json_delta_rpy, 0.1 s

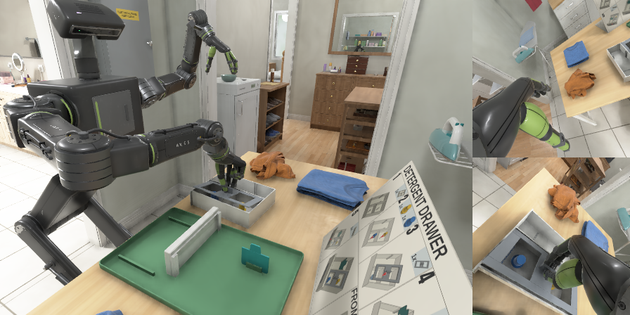R 478 15 79, 6 -9 -99, 27 96 -7, 2, tips 15 37 124, 23 54 125, 6 54 125, -10 42 56, -22 42 51. L 299 420 394, 0 0 -100, -100 0 0, 96, tips 15 12 123, 21 -106 124, 4 -106 125, -13 -107 122, -28 -104 102. Base. Camera 721 -675 487, -28 88 -39, 95 31 2

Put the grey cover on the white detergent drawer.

{"right": {"position": {"x": -0.4, "y": 0.2, "z": -2.2}, "rotation": {"roll": 0.4, "pitch": 0.8, "yaw": 0.0}, "grip": 0.00}}
